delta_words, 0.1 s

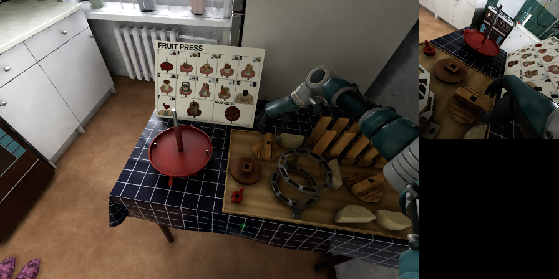R 216 519 483, -2 99 -10, -98 0 21, 39, tips 15 20 124, 24 73 126, 7 74 125, -10 40 66, -21 39 60. Base. Camera 598, 0 76 65, 100 0 0

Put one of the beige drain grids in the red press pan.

R down 29 away 1 tipaway 0 close 21t500512500i500487500m500488500r500501500l500500500 B500500500
